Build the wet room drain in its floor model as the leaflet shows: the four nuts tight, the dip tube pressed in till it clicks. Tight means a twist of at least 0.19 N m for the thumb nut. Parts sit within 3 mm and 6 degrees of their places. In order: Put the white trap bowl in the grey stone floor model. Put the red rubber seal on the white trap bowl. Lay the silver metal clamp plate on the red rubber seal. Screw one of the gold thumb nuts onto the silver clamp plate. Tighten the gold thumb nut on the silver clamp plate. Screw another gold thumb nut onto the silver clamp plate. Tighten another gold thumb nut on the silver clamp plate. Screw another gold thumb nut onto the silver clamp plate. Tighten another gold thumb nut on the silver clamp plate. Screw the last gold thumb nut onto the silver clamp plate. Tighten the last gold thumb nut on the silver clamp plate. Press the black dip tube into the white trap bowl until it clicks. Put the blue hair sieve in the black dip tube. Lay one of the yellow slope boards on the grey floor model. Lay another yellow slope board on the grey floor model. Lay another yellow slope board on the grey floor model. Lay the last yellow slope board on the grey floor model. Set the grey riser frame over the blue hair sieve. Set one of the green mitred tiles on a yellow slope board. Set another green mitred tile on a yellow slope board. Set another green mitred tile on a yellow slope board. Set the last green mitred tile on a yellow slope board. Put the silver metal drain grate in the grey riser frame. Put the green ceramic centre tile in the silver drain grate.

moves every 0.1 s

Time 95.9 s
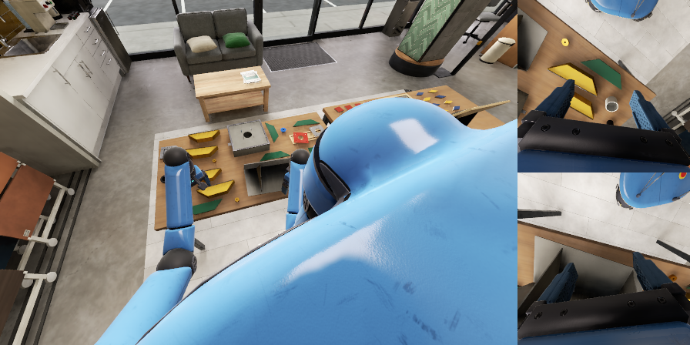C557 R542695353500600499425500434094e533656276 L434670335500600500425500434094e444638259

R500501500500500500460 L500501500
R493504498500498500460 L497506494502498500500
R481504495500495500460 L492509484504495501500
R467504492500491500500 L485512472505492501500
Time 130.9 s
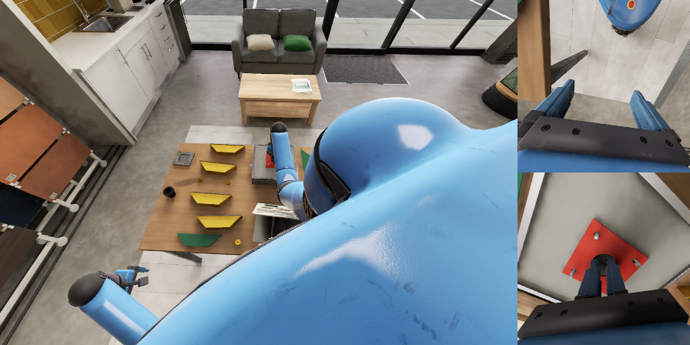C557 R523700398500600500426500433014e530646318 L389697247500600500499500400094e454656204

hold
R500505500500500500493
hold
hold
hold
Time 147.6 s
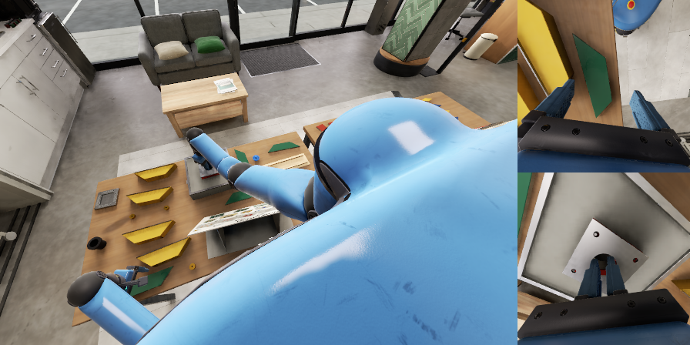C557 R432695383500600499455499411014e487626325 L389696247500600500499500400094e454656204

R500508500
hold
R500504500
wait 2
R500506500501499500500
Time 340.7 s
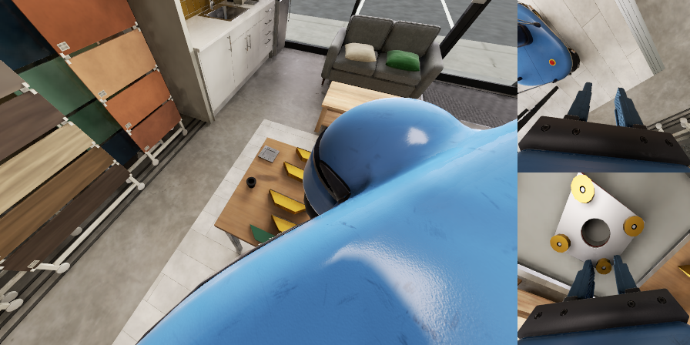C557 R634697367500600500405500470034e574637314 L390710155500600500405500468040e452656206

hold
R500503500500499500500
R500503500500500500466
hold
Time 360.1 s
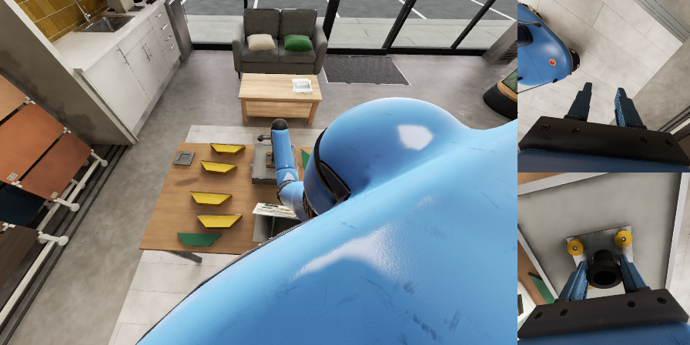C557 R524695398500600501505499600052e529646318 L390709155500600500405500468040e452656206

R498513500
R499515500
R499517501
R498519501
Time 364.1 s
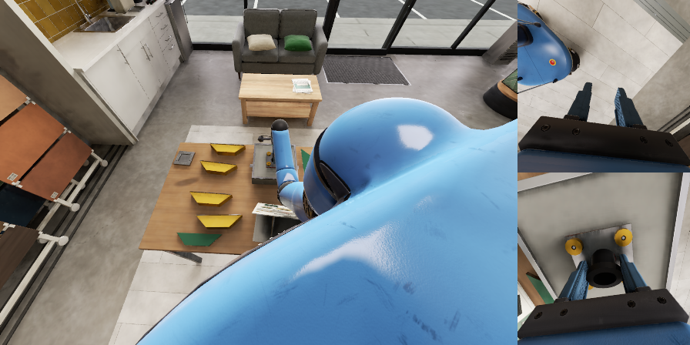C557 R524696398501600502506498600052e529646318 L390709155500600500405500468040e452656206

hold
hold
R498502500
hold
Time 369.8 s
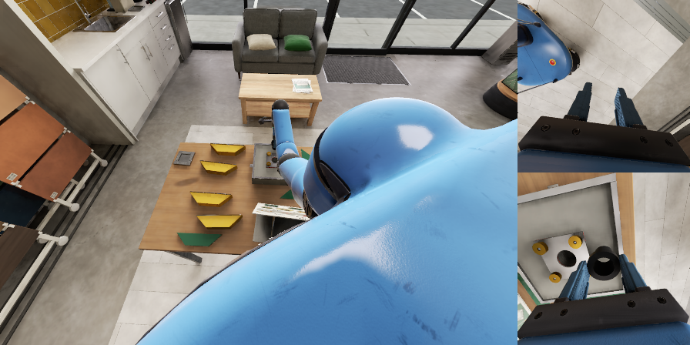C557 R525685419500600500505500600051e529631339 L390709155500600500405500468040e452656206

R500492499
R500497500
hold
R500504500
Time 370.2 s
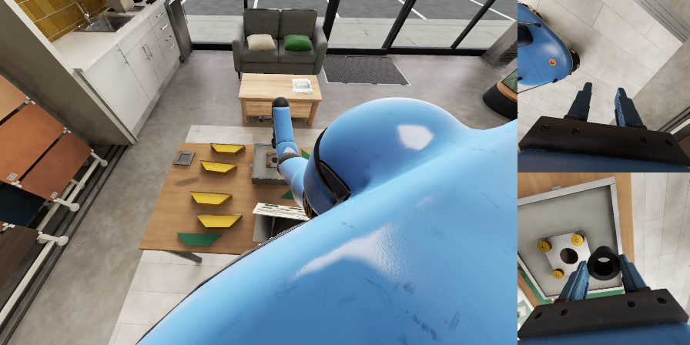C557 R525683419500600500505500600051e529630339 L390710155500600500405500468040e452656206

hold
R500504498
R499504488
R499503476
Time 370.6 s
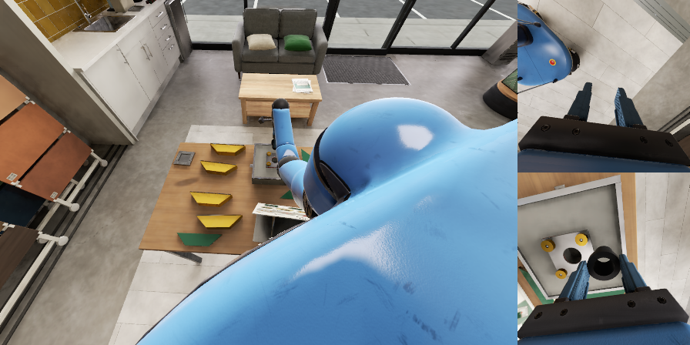C557 R525683415500600500505500600051e529632337 L390709155500600500405500468040e452656206

R499503466
R499504462
R498507467500500500500
R498510476
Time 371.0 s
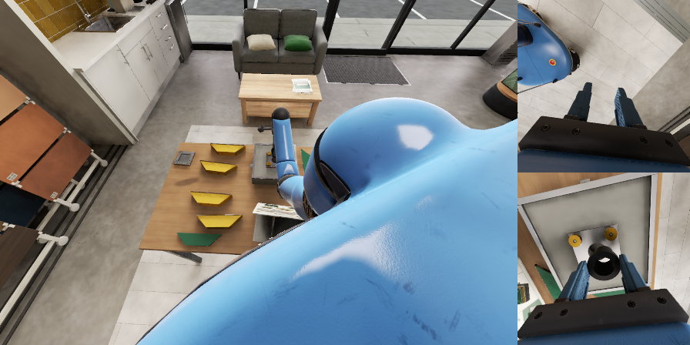C557 R524683402500600501505499600051e529643324 L390710155500600500405500468040e452656206

R499513487
R500515496
R500512499
hold
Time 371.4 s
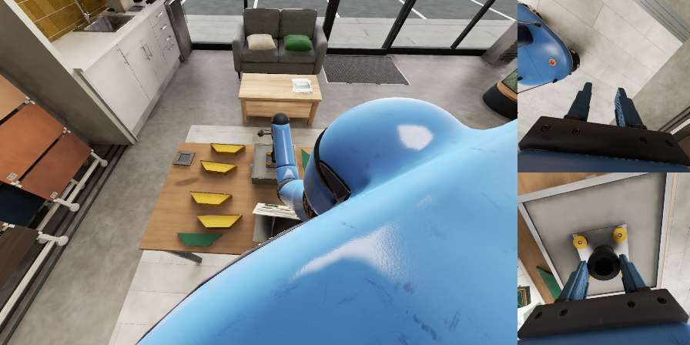C557 R524687398500600500505500600051e530645320 L390709155500600500405500468040e452656206

hold
hold
hold
R501506500
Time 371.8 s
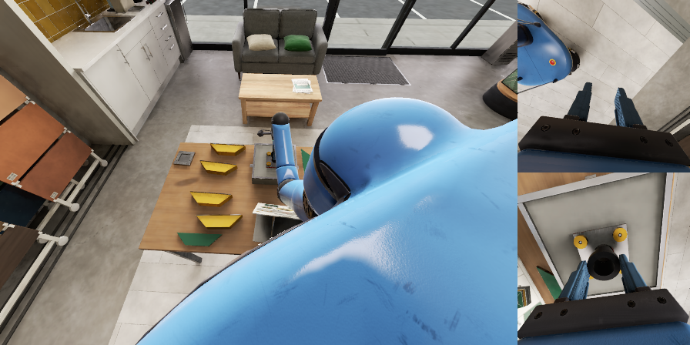C557 R524687398500600501505499600051e530645320 L390710155500600500405500468040e452656206

R501508500
R500508500
R500506500
R500506499
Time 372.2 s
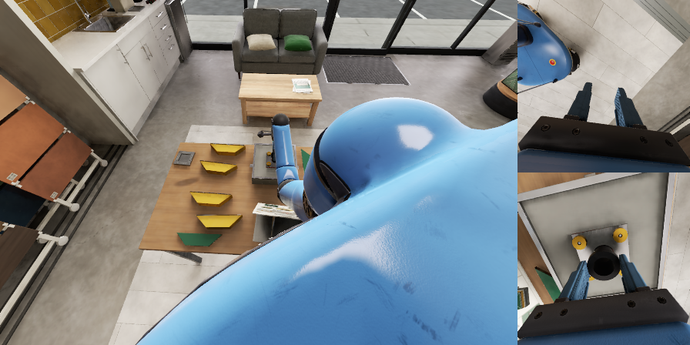C557 R524689398500600500505500600051e530645319 L390710155500600500405500468040e452656206

R500507499
R500507500
R501507500
R501506500
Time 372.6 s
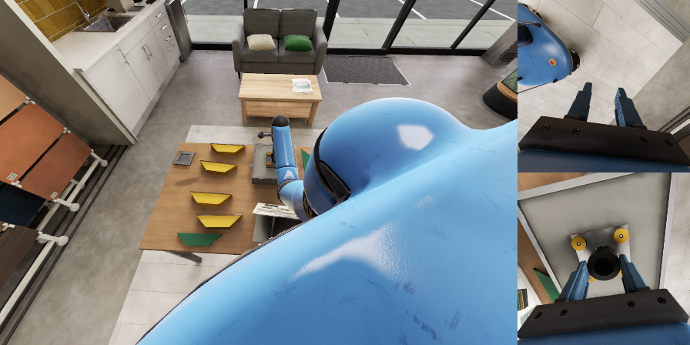C557 R524690398500600501505499600051e530645319 L390710155500600500405500468040e452656206

R500505500
hold
hold
R500509500
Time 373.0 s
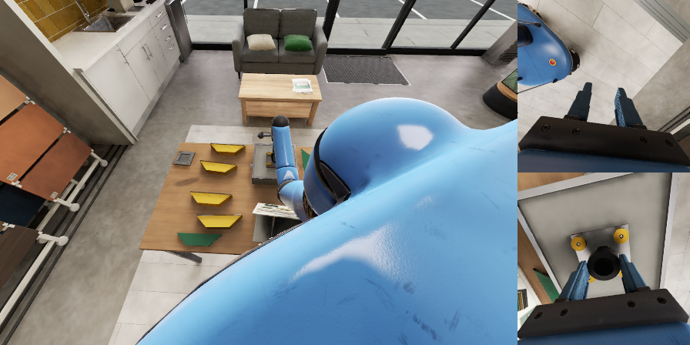C557 R524691398500600501505500600051e530645319 L390710155500600500405500468040e452656206

R500515500
R500516500
R499516499
R499514500
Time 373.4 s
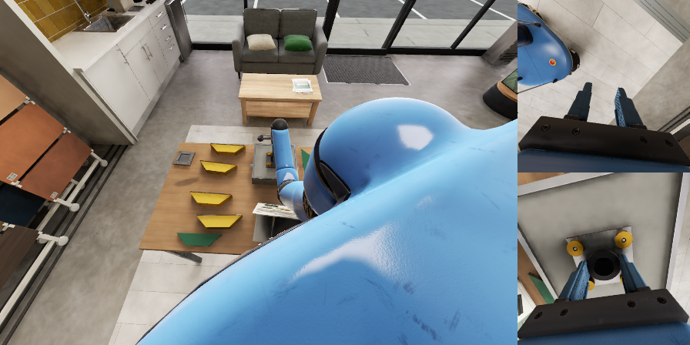C557 R524696398500600500505500600051e530645319 L390710155500600500405500468040e452656206

R500512500
R500509500
R500509500
hold
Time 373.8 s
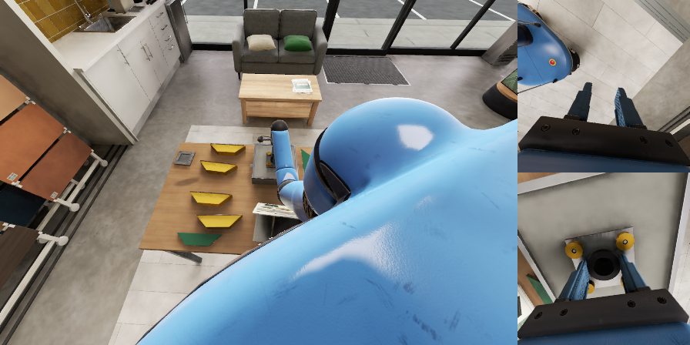C557 R524698399500600500505500600051e530645319 L390710156500600500405500468040e452656207

R501509500
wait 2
R500506500
R501503500
hold
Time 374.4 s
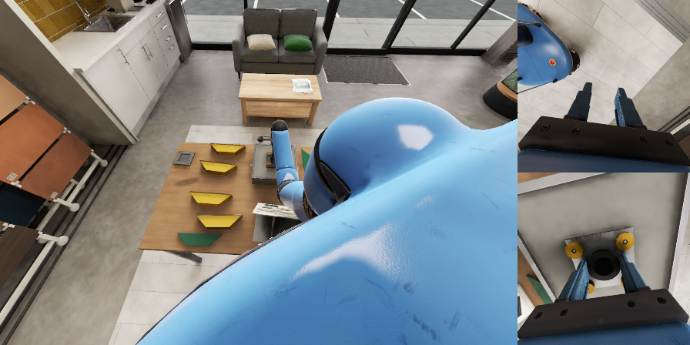C557 R524697398500600500505500600051e530645318 L390709155500600500405500468040e452656206

hold
hold
hold
R500504500501501500517
hold
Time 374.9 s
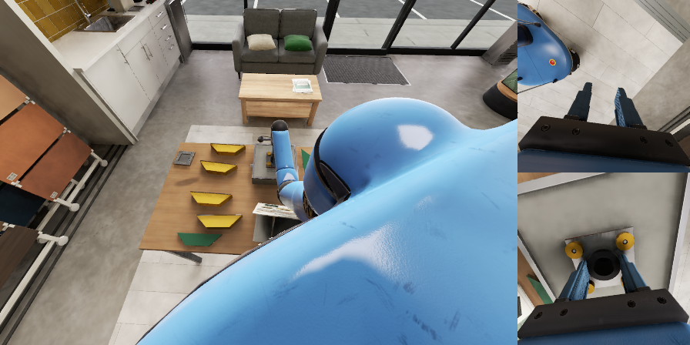C557 R524697398500600500505500600051e530645318 L391709155500600500405500468040e452656206

hold
hold
hold
hold
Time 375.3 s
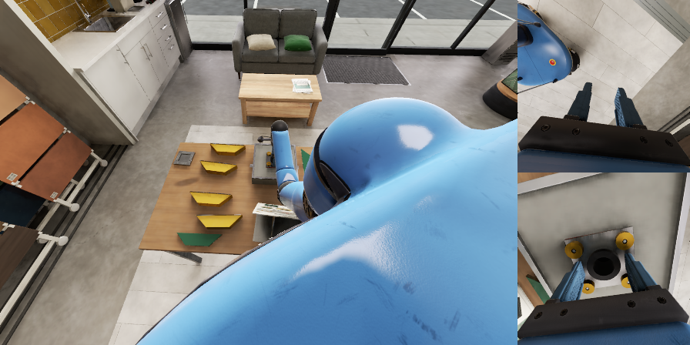C557 R524698398500600501506499600068e530646318 L390710155500600500405500468040e452656206

R500502500
R500493499
R501483499
R505484500
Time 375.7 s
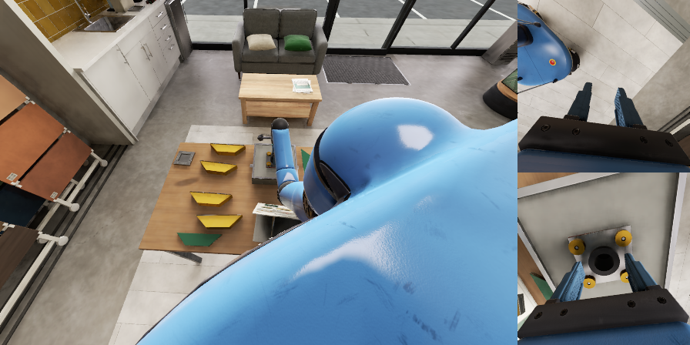C557 R524693398500600501506499600068e530646318 L390709155500600500405500468040e452656206

R511490501499502500464
R522500501499505500500
R534508502500507500500
R546512502500509500500
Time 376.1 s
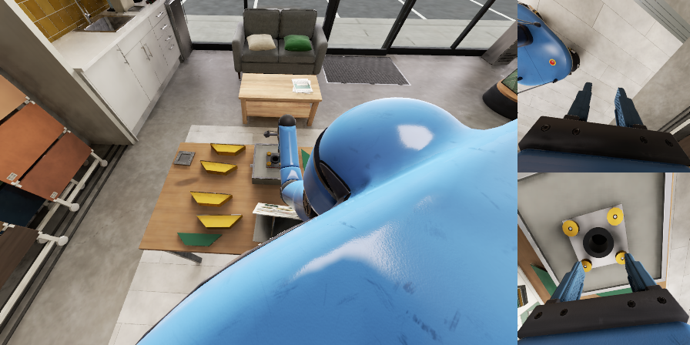C557 R534690398499600501512500599062e533645319 L391710155500600500405500468040e452656206

R553513502500511500500
R555514503500512499500
R554514503500512499500
R554515502500512500500
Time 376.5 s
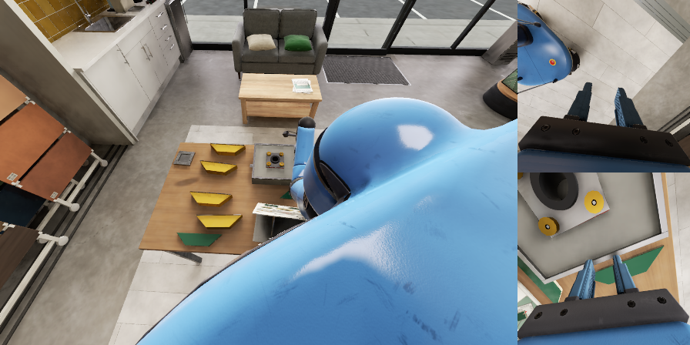C557 R554694400500600500527500596032e542643322 L390710155500600500405500468040e452656206

R555515502500511500500
R554515502500511499500
R552514502501511499500
R545512502501509499500
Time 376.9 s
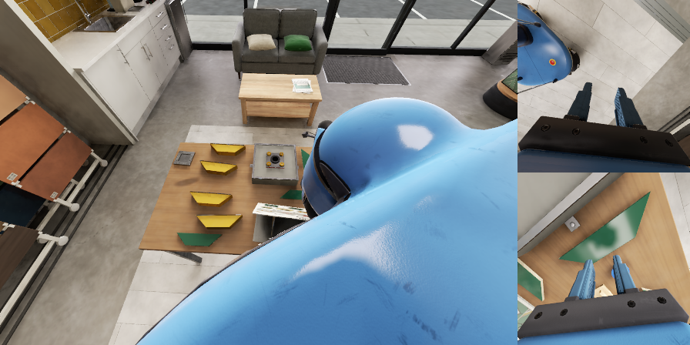C557 R581700400500600500546500589032e552639326 L390710155500600500405500468040e452656206

R537510502500508500500
R525508501500506500500
R515506501500503499500
R507505500500501499500
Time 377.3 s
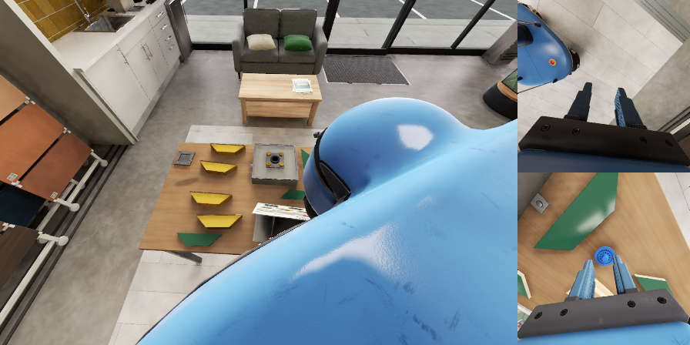C557 R593702401500600500554500584032e559634330 L390709155500600500405500468040e452656206

R502503500
hold
hold
R499513500
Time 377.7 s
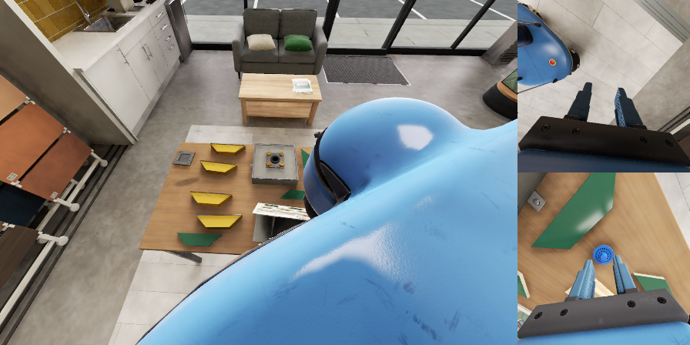C557 R594702401500600500554500584032e559634330 L390710155500600500405500468040e452656206

R499522500
R499523501
R499518501
R500511500
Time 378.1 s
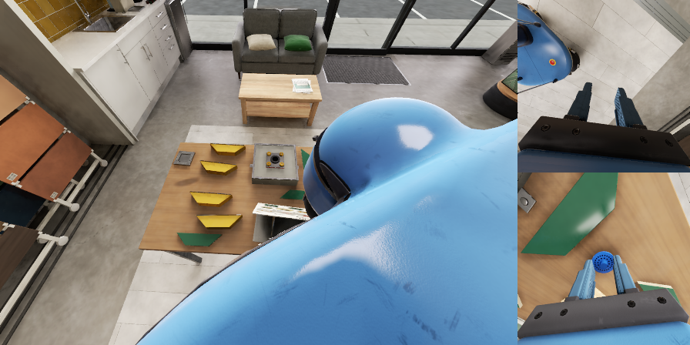C557 R594710401500600500554500584032e560632332 L390709155500600500405500468040e452656206

hold
hold
R500504499500500500468
hold
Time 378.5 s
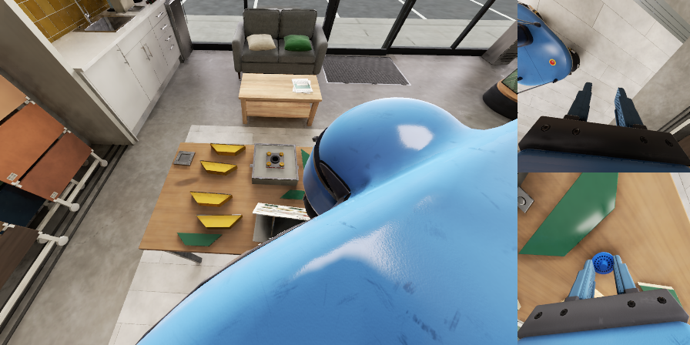C557 R594710401500600500554500584032e560632332 L390710155500600500405500468040e452656206

hold
hold
hold
hold
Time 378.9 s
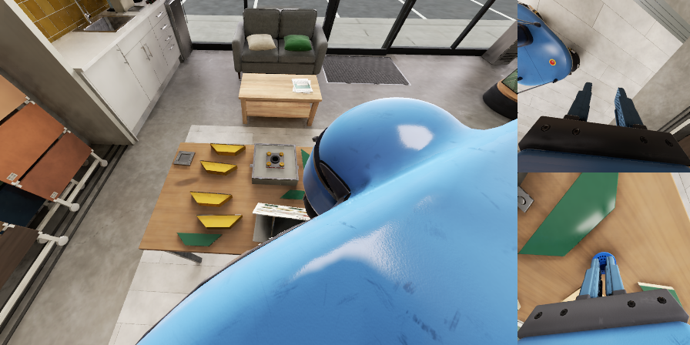C557 R594710401500600500554500584012e560632332 L390710155500600500405500468040e452656206

R499502500
R499491500
R500480500
R500480500
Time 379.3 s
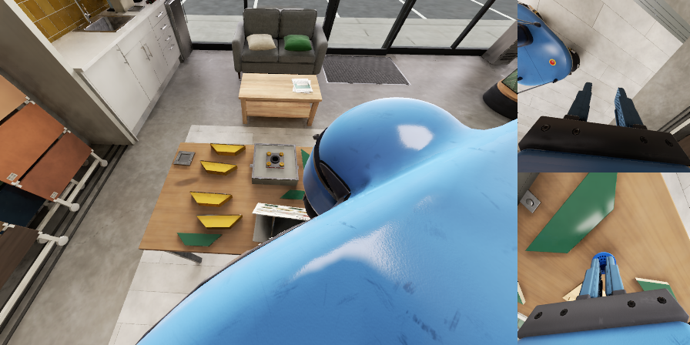C557 R594705401500600500554500584011e559633330 L390709155500600500405500468040e452656206

R500487500
R500495500
hold
R500504500
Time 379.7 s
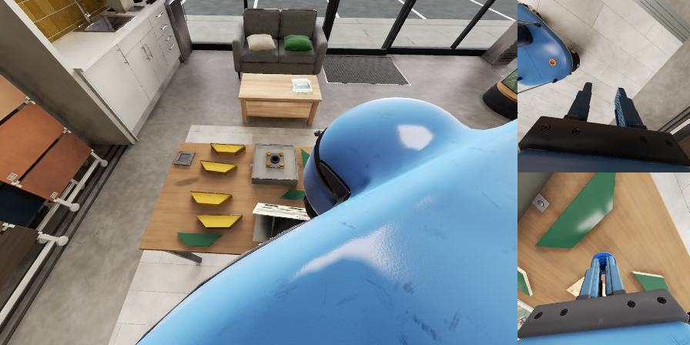C557 R594700401500600500554500584011e559634330 L390710155500600500405500468040e452656206

hold
R499501500
R496491499
R491481499500498500500
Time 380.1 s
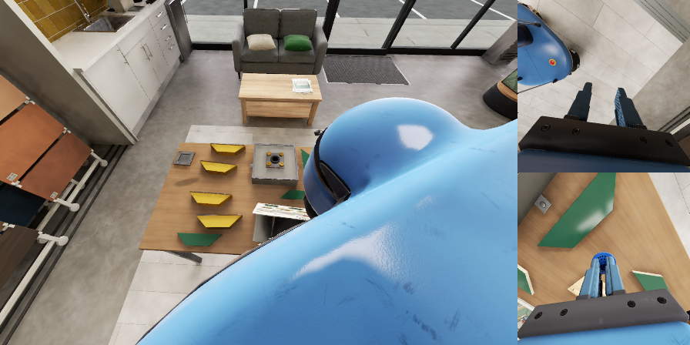C557 R593697401500600500554500584011e558634329 L390709155500600500405500468040e452656206

R478481499500495500500
R463486498500492500500
R450494498500490500500
R441499497499488500500
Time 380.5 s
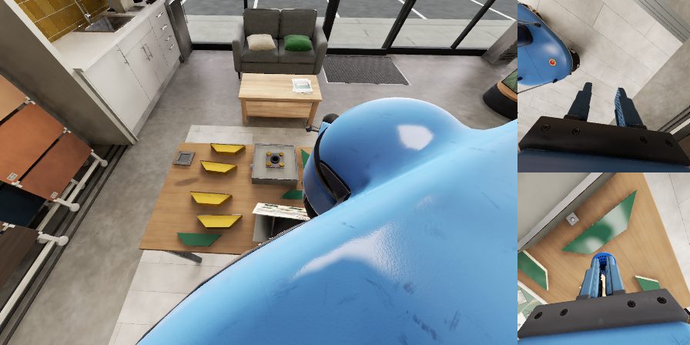C557 R578689401500600501544499590011e550640325 L390709155500600500405500468040e452656206

R438501497499487501500
R439501498500487501500
R439501498500487501500
R440500498500487500500
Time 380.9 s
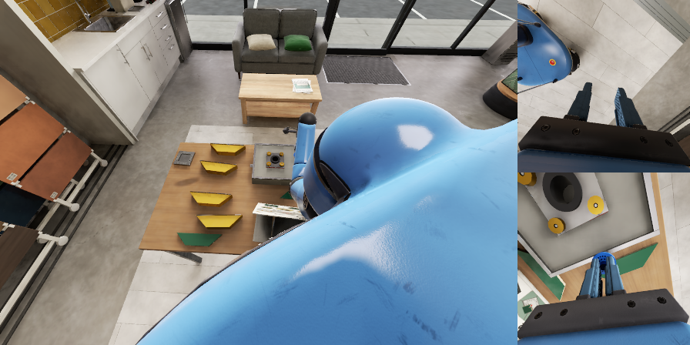C557 R554688400500600501528499596011e539644321 L391710155500600500405500468040e452656206

R443500498500487500500
R448502497499489501500
R459502498499492501500
R471503499500494501500
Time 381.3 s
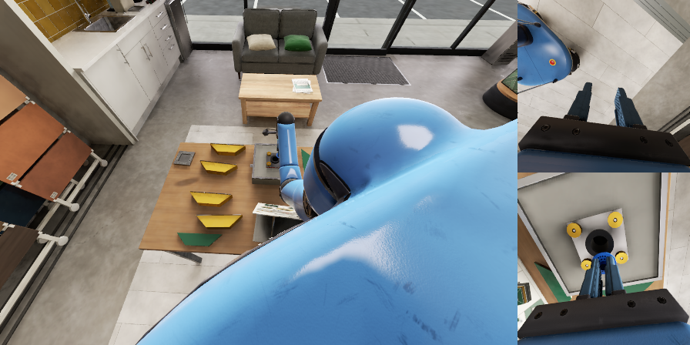C557 R528687398500600500509500600011e531645320 L391710155500600500405500468040e452656206

R484507499500496501500
R494511499500498500500
R499509500
hold
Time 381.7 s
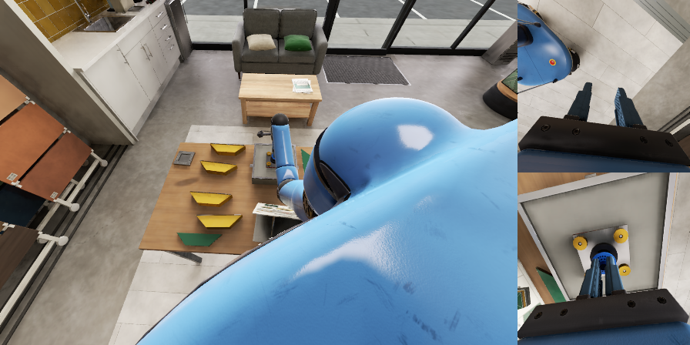C557 R523689398500600500505500600011e529645320 L390710155500600500405500468040e452656206

hold
R500508500
R500513500
R500514499501500501500
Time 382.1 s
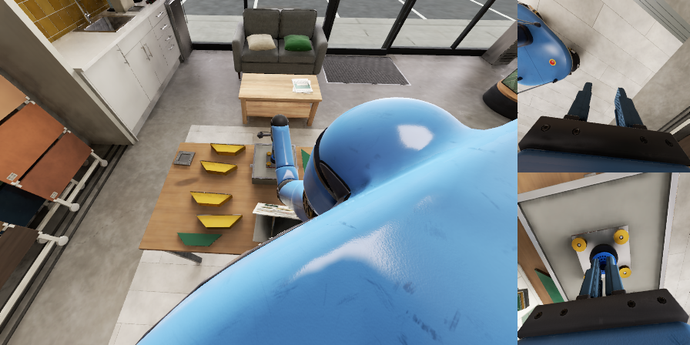C557 R523691398500600500505500600011e529645320 L391710155500600500405500468040e452656206

R500512499
R501511500
R500511500
R500508500
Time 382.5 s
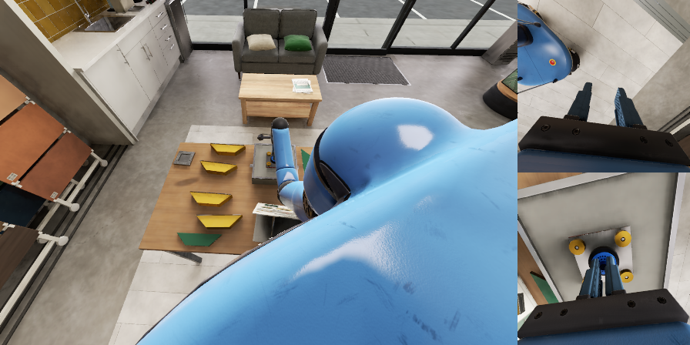C557 R523694398499600501505499600011e530645319 L390710155500600500405500468040e452656206

hold
hold
R500504500500500500518
hold
hold
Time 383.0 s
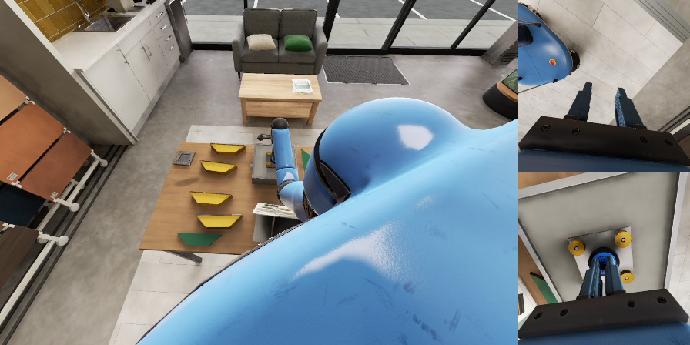C557 R523694398499600501505499600012e530645319 L390710155500600500405500468040e452656206

hold
R500504500
hold
R500499500
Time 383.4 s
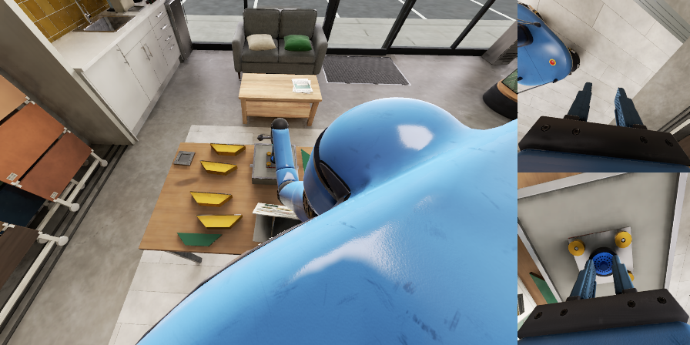C557 R523694398499600501505499600029e530645319 L390710155500600500405500468040e452656206

R500491500
R500489501
hold
hold
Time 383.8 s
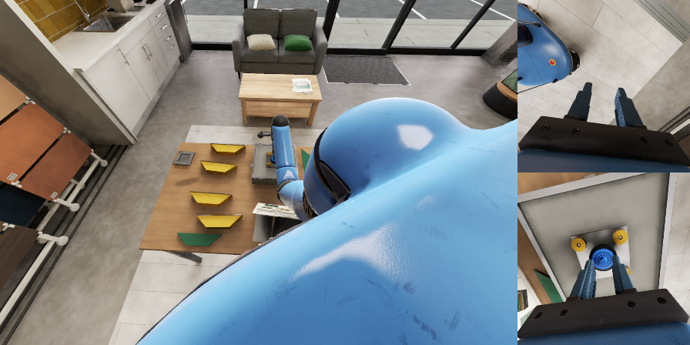C557 R523690398499600501505499600029e530645319 L390710155500600500405500468040e452656206

hold
hold
B501501502
B506504507
R500503499 B513509515
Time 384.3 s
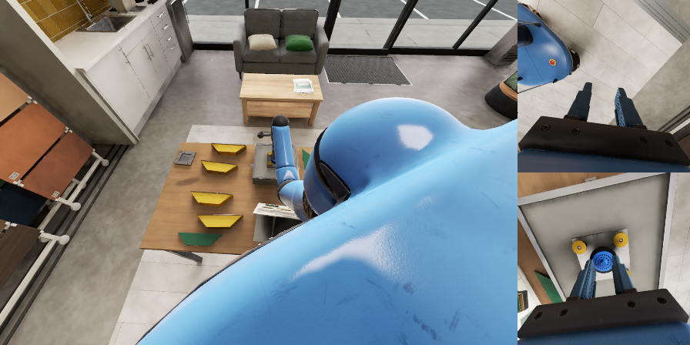C557 R523690398499600501505499600029e528645320 L390709155499600500405499468040e451656206

B519513523
B524518529
B529521535
R498504500 B533524540
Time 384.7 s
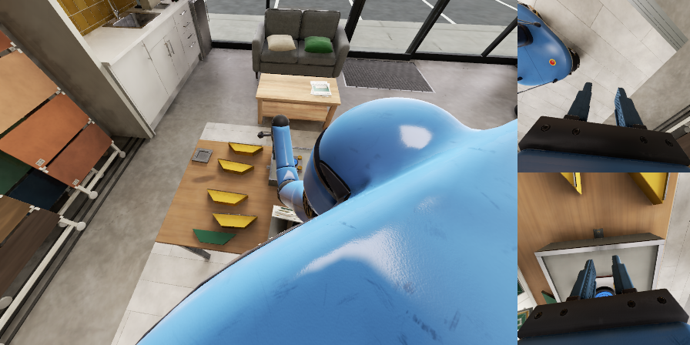C557 R523690398499600501505499600029e529645319 L390709155499600500405499468040e452656206

B535526543
B535527544
B536527545
B535526544
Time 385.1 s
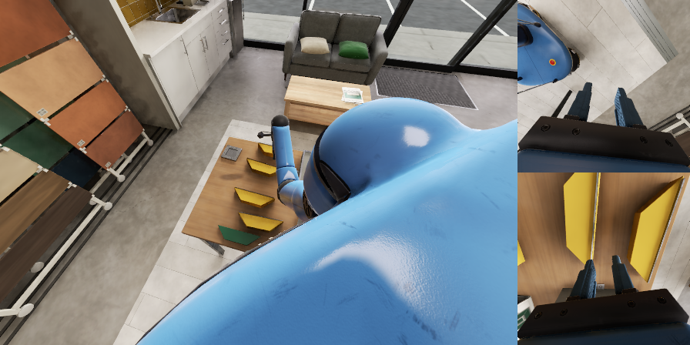C557 R523690398499600501505499600029e530645319 L390709155500600500405500468040e452656206

B533524541
B529522537
B525519531
R502503499500500500500 B520514525
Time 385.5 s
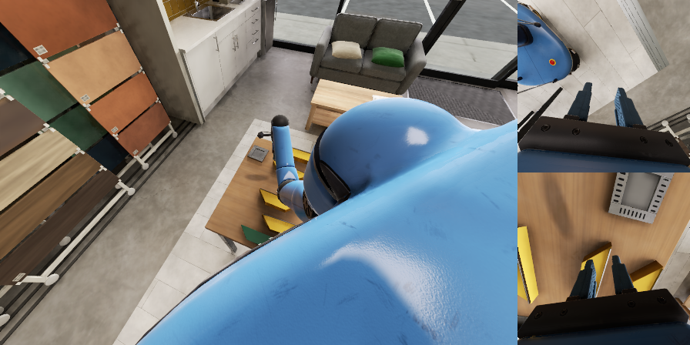C557 R524690398500600501505499600029e531645319 L391710155500600500405500468040e453656206

B514510518
B508506510
hold
hold
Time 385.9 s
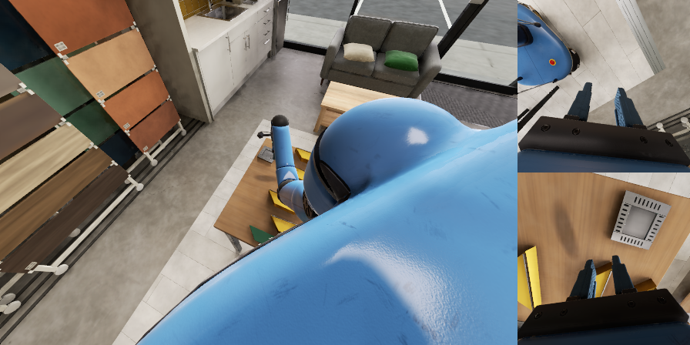C557 R524690398500600501505499600029e530645319 L391710155500600500405500468040e453656206

hold
hold
hold
hold
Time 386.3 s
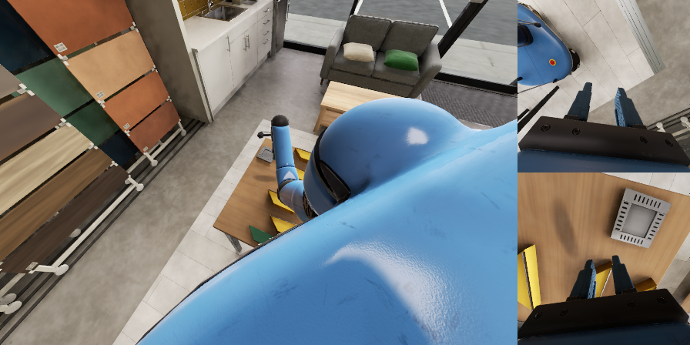C557 R523690398499600501505499600029e529645319 L390709155500600500405500468040e452656206

R509503495500504500540 L500501500
R521506489500509500540
R532512482500513500540
R539515478500517500540
